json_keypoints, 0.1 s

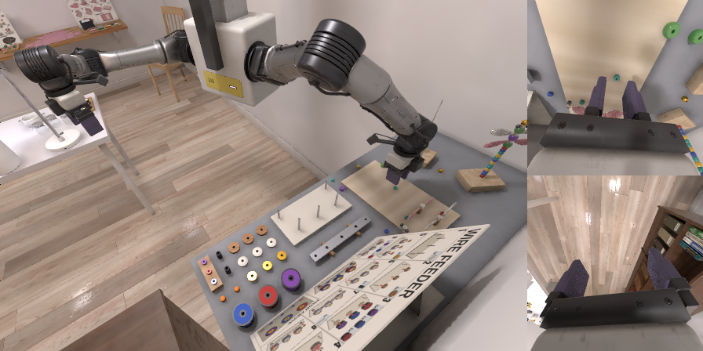R 560 -81 1087, 0 0 -100, 0 100 0, 94. L 68 692 865, 1 3 -100, -95 33 0, 29. Base. Camera 693 727 1450, -50 -48 -72, -61 79 -10
{"right": {"points": [559.5, -81.1, 1207.3, 559.5, -138.2, 1087.3, 559.5, -24.2, 1087.3]}, "left": {"points": [67.3, 688.3, 984.7, 45.1, 700.0, 864.9, 91.2, 684.1, 864.7]}, "base": [0.0, 0.0, 0.000]}

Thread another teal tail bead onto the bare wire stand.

{"right": {"points": [559.3, -81.3, 1207.1, 559.2, -138.3, 1087.1, 559.2, -24.3, 1087.1]}, "left": {"points": [69.6, 707.3, 977.7, 46.4, 715.3, 857.7, 92.5, 699.4, 857.6]}, "base": [-0.1, -0.1, 0.000]}
